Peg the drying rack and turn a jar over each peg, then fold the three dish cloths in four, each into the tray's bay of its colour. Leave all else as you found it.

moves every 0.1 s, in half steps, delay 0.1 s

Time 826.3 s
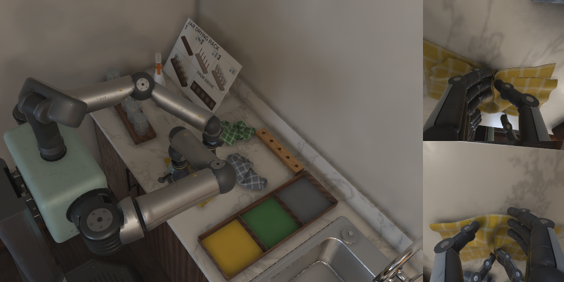C550 R492849480504600507431498573056t500463645i523536647m500536647r477536647e519742418 L513851499487599491566502425003t500510643i523490646m500489646r477492645e453745507

R497500496e471432527
Re465432529 Lm500503499r500501500
R499498497e459436532 Lt500497499
R500500496e454440534 Lr500501500
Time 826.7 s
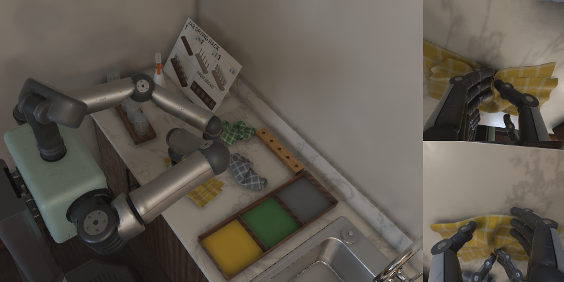C550 R492849480504600507431498572061t500460645i523538647m500538647r477538647e514730423 L513851499486599491566502425003t500510643i523492645m500489646r477492645e453746507

R500500496498502499500e451446534
Re448454535
R499498497e444456535
Re449466529
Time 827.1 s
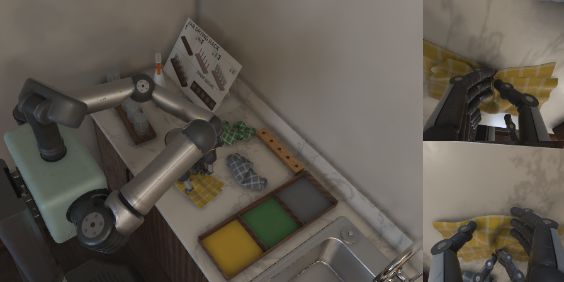C550 R492850480504600506431498573061t500460645i523539647m500538647r477538647e502718430 L513851499486599491566502425003t500509643i523492645m500489646r477493645e453746507

R500496500499502502500 L496498500495502504500
R501494503498504503500e493498505 L498496499492504509500
R502494505498506503500e494500506 L500496500491504511500
R501492507498508503500e494502506 L501494498491504511500
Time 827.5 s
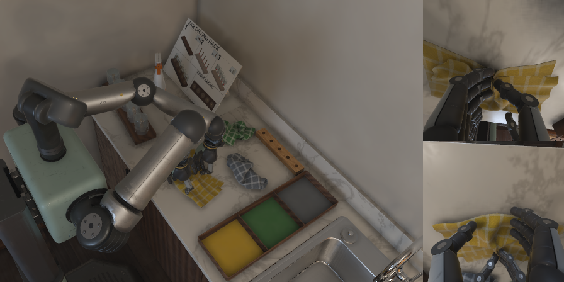C550 R492849481503600505433498574061t500460645i523539647m500538647r477538647e495713434 L512851499481597488564502423003t500509643i523492645m500489646r477493645e455748504

R498498499500500500500e502504501 L497498498500500500500
Lt500497499m500504499
hold
Lr500501500
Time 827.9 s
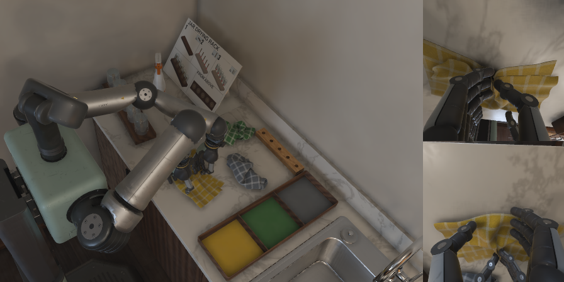C550 R492849481502600505433498575061t500460645i523539647m500538647r477538647e495712434 L513850499480597487564503423003t500509643i523492645m500489646r477493645e456749501

hold
Li500501500
L496496500499500502500
L496492500495502504500
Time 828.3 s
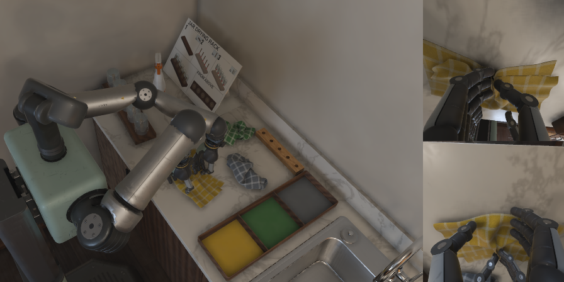C550 R492849481502600505433498574061t500460645i523539647m500538647r477538647e495712434 L512850499480597486564503423003t500509643i523492645m500489646r477493646e456750501

L497492498494502506500t500496499
L497492498495502504500
L497494498496502503500
Lr500501500
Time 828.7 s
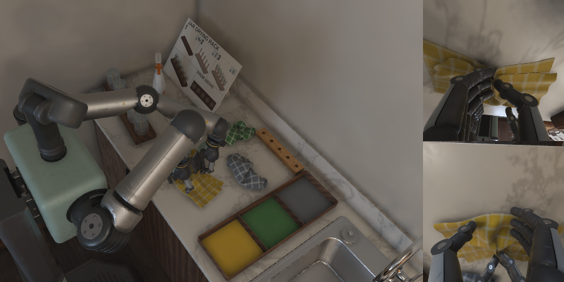C550 R492849481502600505433498574061t500460645i523539647m500538647r477538647e495712434 L513849499476596483562502422002t500509643i523493645m500489646r477493646e457751497

Lm500505499
hold
Li500501500
Lr500501500
Lt500496498
L494498499
Lt500495498r500501499
L495498497
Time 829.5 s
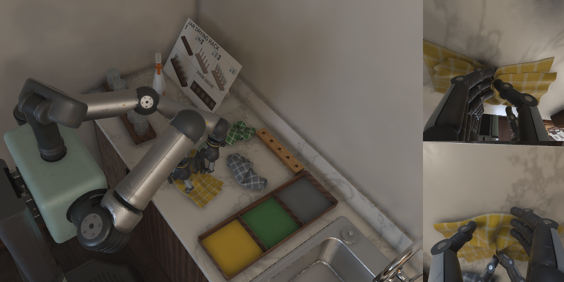C550 R492849481502600505433498574061t500460645i523539647m500538647r477538647e495712434 L513849499476596483562502422002t500509643i523493646m500489647r477494646e457751497

hold
hold
L494498499
R493498501 L489498503 B501500498
R486498504500498500500 L483498506500498500500 B503500494
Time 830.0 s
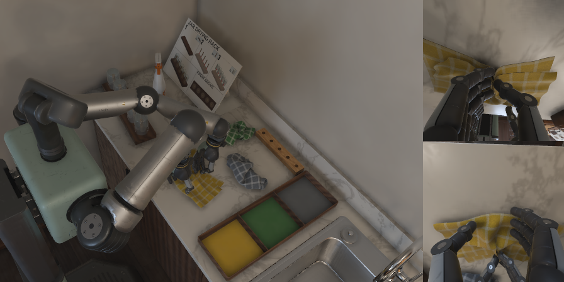C550 R492849481502600505433498575061t500460645i523539647m500538647r477538647e495712434 L512849499476596483562502422002t500508643i523493646m500489647r477495645e457751497

R483500506500496500500 L477498508500496500500 B504500490
R479500509500494500500 L472500514500494500500 B506501487
R473500512500492500500 L466498515500494500500 B507501484
R469498515500492500500 L461498520500492500500 B508501482
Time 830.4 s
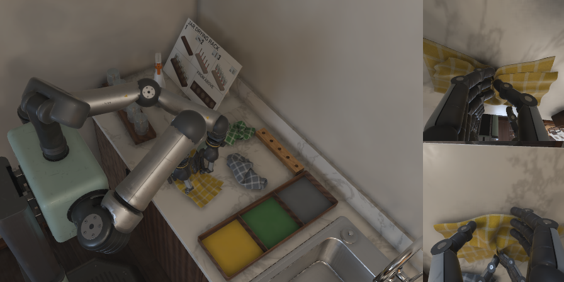C550 R492849481502600505433498574061t500460645i523539647m500538647r477538647e495713434 L512849499476596483562502422002t500508643i523493646m500489647r477495645e458749504

R466498515500492500500 L459498520500492500500 B509501480
R465498513500492500500 L457498519500492500500 B509501479
R465500513500492500500e478500520 L457498519500492500500 B509500479
R465500513500492500500e478502520 L460498519500492500500 B509500479
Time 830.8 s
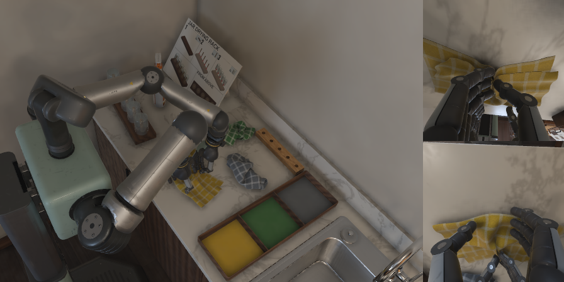C550 R492849481502600505433498574061t500460645i523539647m500538647r477538647e495713434 L512849499476596483562502422002t500508643i523493646m500489647r477495645e461745519

R468498512501492498500 L462498518500492500500 B508501480
R471498511501492498500 L463498516500492500500 B508501482
R475498511500494500500 L467498514499494502500 B507501485
R482498508500496500500 L476498510499496502500 B505500489
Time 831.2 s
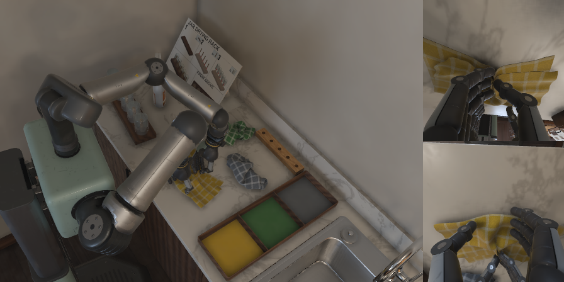C550 R492849481503600505433498574061t500460645i523539647m500538647r477538647e496713434 L512849499476596483562502422002t500508643i523493646m500489647r477495645e464744527

R486498504 L483498506 B503500492
R491498500500498500500 L490498501500498500500 B502500495
hold
L497498498
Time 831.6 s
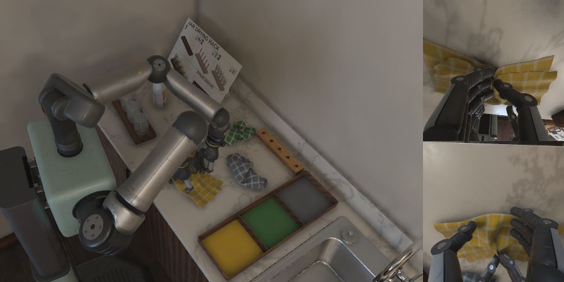C550 R492849481503600505433498574061t500460645i523539647m500538647r477538647e496713433 L512849499476596483562501422002t500508643i523493646m500489647r477495645e465744529

hold
hold
hold
R499496502499502502500
R498494508499506502500e514514496
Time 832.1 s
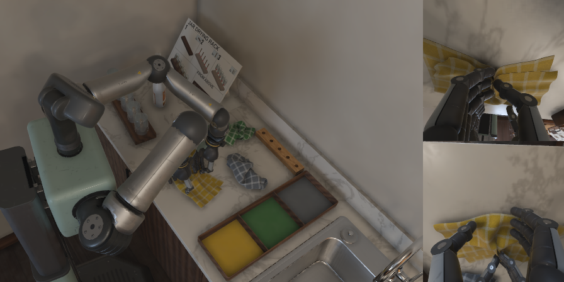C550 R492849481503600505433498574061t500460645i523539647m500538647r477538647e496713433 L512849499476596483562501422002t500508643i523493646m500489647r477495645e465744529

R497494514498510503500e518520496
R497494517497512505500e514520499
R497496517498510503500e512524502
R498504515498508503500e511526504
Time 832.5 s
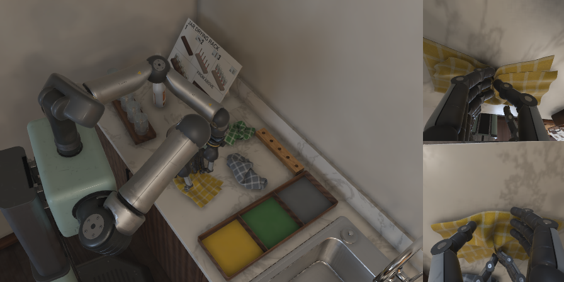C550 R492848485500600503439498579061t500460645i523539647m500538647r477538647e499717433 L512849499476596483562502422002t500508643i523493646m500489647r477495645e465744529

R497512510e510528506
R498516503e511530504
R499516502e512530502
R498514499e511526501
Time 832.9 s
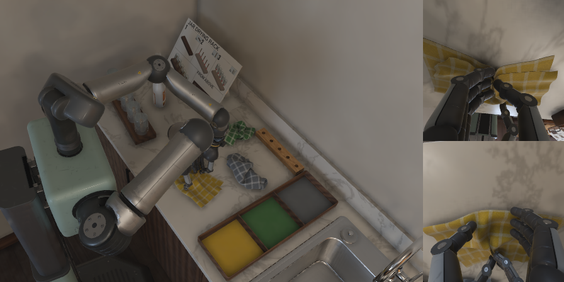C550 R492850487498600502441498581061t500460645i523539647m500538647r477538647e501721434 L512849499476596483562501422002t500508643i523493646m500489647r477495645e465744529

R498510499e512524500
R499508497m500501500r500501500e510520499
Rr500502500e506516501
Rm500502500
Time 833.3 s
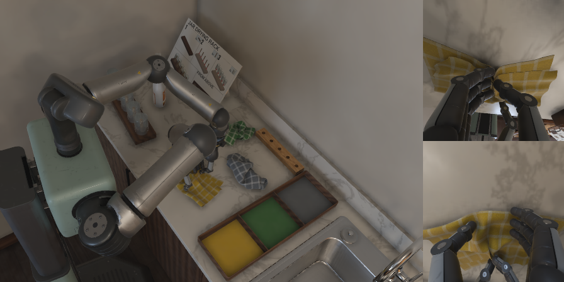C550 R492852487498600502441497581061t500459645i523539647m500538646r477538646e503725433 L512849499476596483562501422002t500508643i523493646m500489647r477495645e465744529

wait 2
Rt500502501i500498500m500499501r500499501
Rt500505501i500495500m500495501r500495501
Rt500509500i500491500m500491500r500491500
Rt500512500i500489500m500488500r500488500
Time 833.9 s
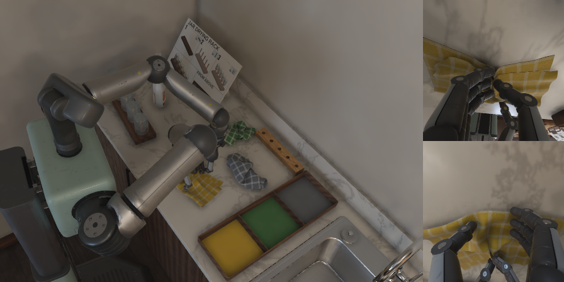C550 R492852487499600502441497581060t500460645i523537647m500538647r477538646e504725433 L512849499476596483562502422002t500508643i523493646m500489647r477495645e465744529

Rt500512500i500488500m500488500r500488500
Rt500512500i500495500m500489500r500490500
Rt500506500i500495500m500495500r500495500
Rt500506500i500497500m500496500r500495500
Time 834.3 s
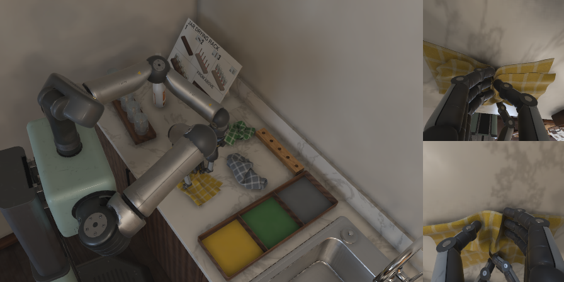C550 R492852487499600502441498581039t500470645i523525647m500526646r477526646e504725433 L512849499476596483562502422002t500508643i523493646m500489647r477495645e465744529

Rt500503499m500499500r500499500
Rt500507498i500496499m500497500r500497500
Rt500509497i500496498m500496499r500496499
Rt500508498i500496499
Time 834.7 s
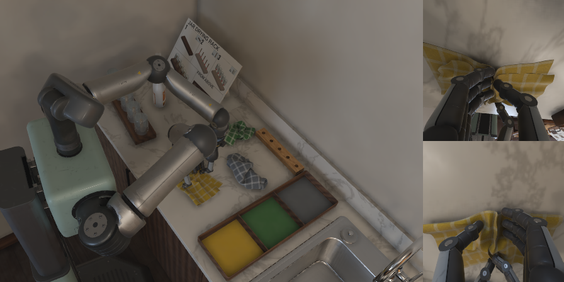C550 R492852487499600502441498581030t500475644i523522646m500523646r477523646e504725433 L512849499476596483562502422002t500508643i523493646m500489647r477495645e465744529

hold
Ri500498500m500497500r500497500
Rt500503500
Rt500501500
hold
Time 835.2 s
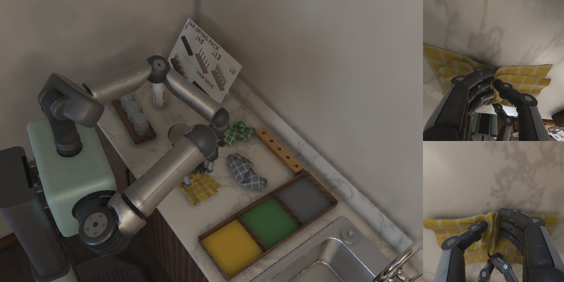C550 R492852487499600502441497581021t500482643i523518645m500520645r477520645e504726433 L512849499476596483562501422002t500508643i523493646m500489647r477495645e465744529

Rt500498501i500500501m500499501r500499501
Rm500500501r500500501
Rt500497501i500501501
hold
hold
Rt500501500i500499499m500499500r500499500
Rt500504499i500497499m500497500r500497500
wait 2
Rt500503500i500498500m500497500r500498500
Rr500498500
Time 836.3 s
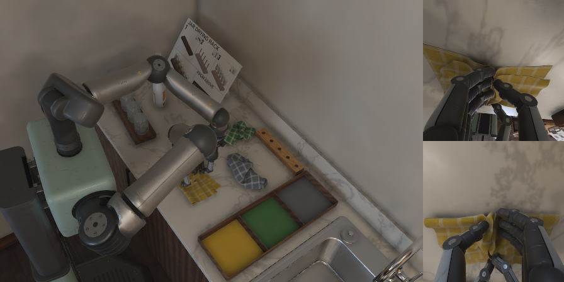C550 R492852487499600502441497581017t500483643i523516646m500518645r477518645e504726433 L512849499476596483562501422002t500508643i523493646m500489647r477495645e465744529

Rt500502500r500498500
Rt500502500i500498500m500498500r500497500
Rt500502500m500498500
hold
Rm500498500r500498500
Rt500502499i500498499r500498500
Rm500498500
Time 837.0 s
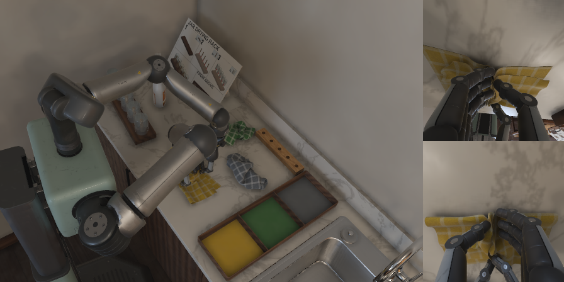C550 R492852487499600502441497581011t500486643i523513645m500515645r477515645e504726433 L512849499476596483562501422002t500508643i523493646m500489647r477495645e465744529

Rt500502500i500499500
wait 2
Rt500502500i500499500m500498501r500498501
hold
Rr500498500
R499502493498502499500t500502499i500498500m500497500r500497500 L499496497
R498496492499502497500t500503499e504506497 L499490497501502498500
R497488494e512508491 L499482497502504497500
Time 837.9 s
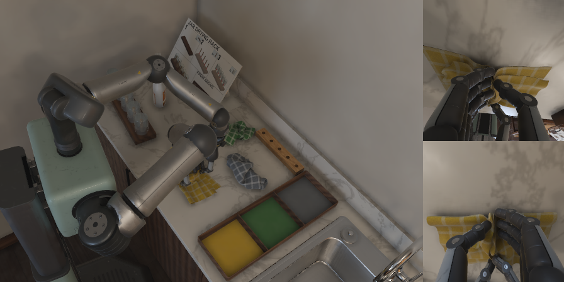C550 R492852487500600502442498581007t500488643i523511645m500513646r477512646e504726432 L512848499476596483562501421002t500508643i523493646m500489647r477495645e465743529

R497476496502502497500i500499500r500498500e516502484 L499474497505504496500
R497464496503502495500t500502500i500498500m500498500e518498480 L501466498506504494500
R497458494503502495500t500502500e514490480 L499462497506504494500
R498454495503504495500m500498500r500499500 L499458497505504496500
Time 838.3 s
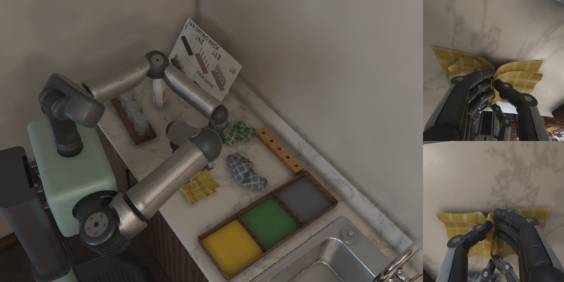C550 R492846486502600504443498582004t500490642i523509645m500512646r477511646e507726429 L512843499479597487560502420002t500508643i523493646m500489647r477495645e464739530

R497454496503504495500t500502500i500499500r500498500 L499458497503504495500
R499454497503502495500m500497499 L501456498503504495500
R497456496t500503499i500498500 L498458499505504496500
R497456496501502498500m500496499r500498500 L499458497505504496500
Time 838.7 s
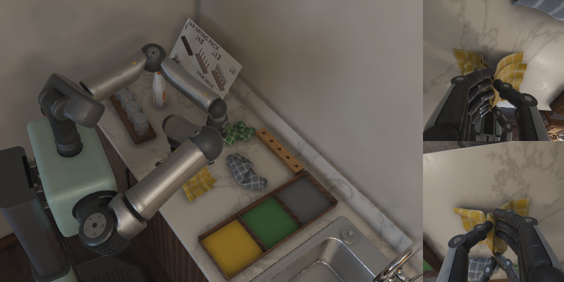C550 R492836486506600506444498583003t500490643i523509645m500511646r477510646e507719426 L513834499483598490557502418002t500508643i523493646m500489647r477495645e461733531

R497454496501502498500 L501458498503502495500
R497454496502500497500r500498499e492468486 L498458499502502497500
R497454496t500503499e490466485 L498458499502502497500
R497456496501502498500i500498499 L499460497502502497500
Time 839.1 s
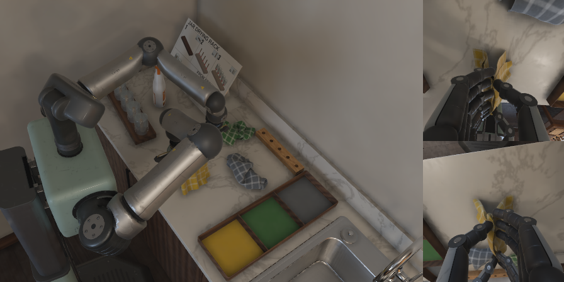C550 R491826486507599507445498583003t500491643i523508646m500511646r477509646e506713423 L513825500486599493556502417002t500508643i523493646m500489647r477495645e459727532

R497460496501502498500 L499464497504502497500e495472493
R497468496501500498500 L498470499504502497500e497472489
R499474497i500499500 L499474497e495472488
R499478497 L499480497501502498500e496480491
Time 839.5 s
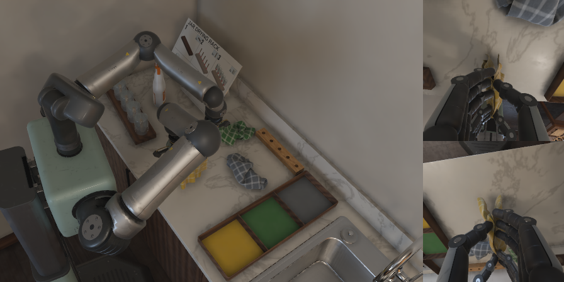C550 R491819486508599508445498584003t500491643i523507645m500511646r477509645e505707420 L513817500488599495555502416002t500508643i523493646m500489647r477495645e457721531

R499482497 L498484499e498488495
R497490496501502498500 L498490499
hold
R498498499500500500500
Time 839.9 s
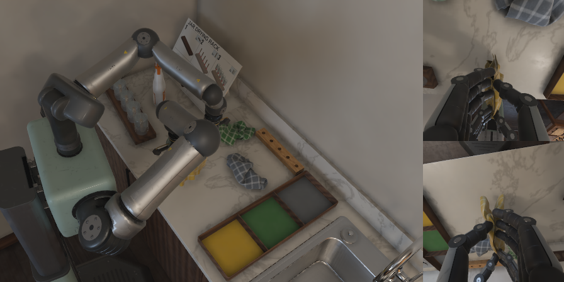C550 R491816485509599508446498584003t500491643i523507646m500511646r477509645e504705418 L513815500488599495554502416002t500508643i523493646m500489647r477495645e456717530

hold
hold
hold
hold
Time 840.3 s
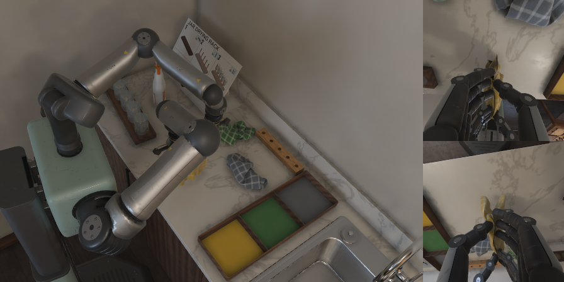C550 R491815486509599508446498584003t500491643i523507646m500511646r477509645e504705418 L513815500488599495554502416002t500508643i523493646m500489647r477495645e456717530

R498500495 L500498496
hold
L500498496
hold
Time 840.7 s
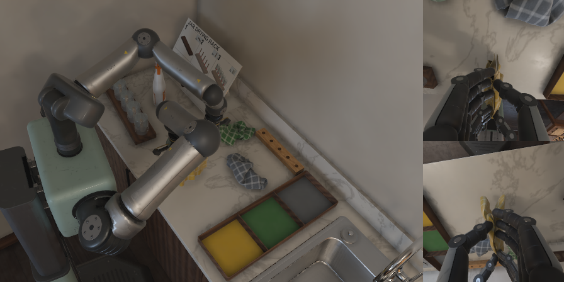C550 R491816485509599508446498584003t500491643i523507646m500511646r477509645e504705418 L513815500488599495554502416002t500508643i523493646m500489647r477495645e456717530

hold
hold
hold
hold
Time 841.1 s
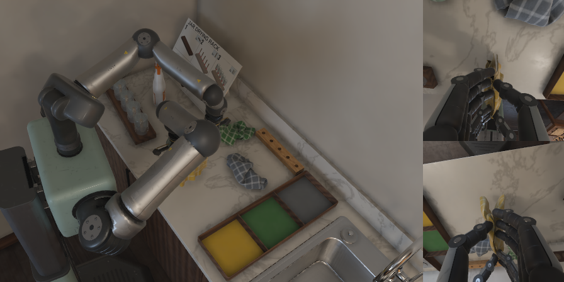C550 R491816485509599508446498584003t500491643i523507646m500511646r477509645e504705418 L513815499488599495554502416002t500508643i523493646m500489647r477495645e456717530

hold
hold
hold
hold
hold
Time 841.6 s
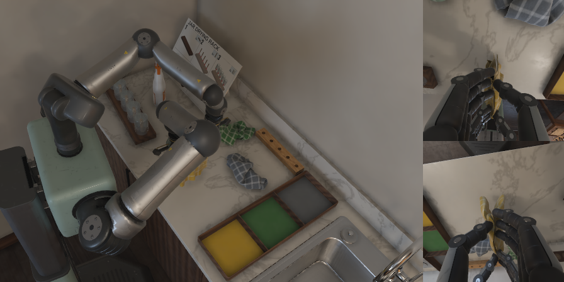C550 R491816485509599508446498584003t500491643i523507646m500511646r477509645e504705418 L513815499488599495554502416002t500508643i523493646m500489647r477495645e456717530

hold
hold
R498498492500496500500 L497498496500496500500
R499496486502492501500 L494498494500492500500
R497496480503486499500 L491496492502486501500
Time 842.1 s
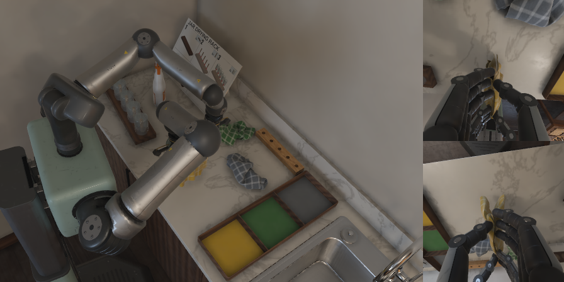C550 R491816485509599508444498583003t500490643i523507646m500511646r477509645e504705418 L513815499488599495556502417002t500508643i523493646m500489647r477495645e456717530

R495496476503482499500 L487496490502482501500
R494494469503478499500 L484496488501478503500
R496494466502476501500 L482494487501476503500
R496494466502474501500 L480494486501474503500e492496507
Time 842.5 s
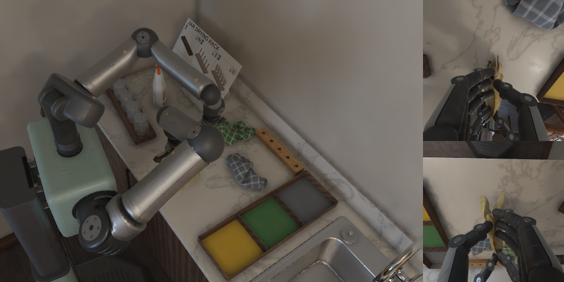C550 R491815479508599512432497574003t500490643i523507646m500511646r477509645e507703413 L510814497488599494567504426002t500508643i523493646m500489647r477495645e455718532

R495494468502474501500t500504499 L478494486501474503500e491490504
R498494467502472501500 L478494486501472503500e490492506
R498494467502472501500 L479494484499472502500m500506498
R499494469503474502500m500496499r500498500e509490464 L478494483499472502500
